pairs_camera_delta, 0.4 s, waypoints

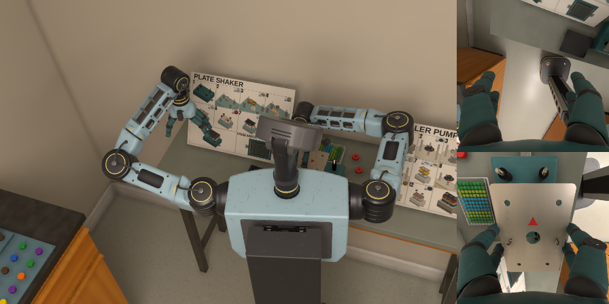R 270 23 1958, 12 65 75, -37 73 -58, 98, tips 19 -57 131, 19 57 131, -19 57 132, -19 -57 132. L -132 -73 1819, 13 66 74, 98 1 -17, 112, tips 19 66 131, 19 -66 131, -19 -66 131, -19 66 131. Base. Camera 1638, -12 -65 -75

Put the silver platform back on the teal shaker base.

R: position x=+44 y=+7 z=+5 rotation rx=-0.3 ry=+0.1 rz=-0.7 grip=-15 thumb thumb_x=+0 thumb_y=+24 thumb_z=+2 index index_x=+0 index_y=-38 index_z=+0 middle middle_x=+0 middle_y=-37 middle_z=+1 ring ring_x=+0 ring_y=+36 ring_z=+1 | L: position x=+0 y=+0 z=-1 rotation rx=+0.1 ry=-0.1 rz=+0.0 | base forward=+0 left=+0 turn_left=+0.0
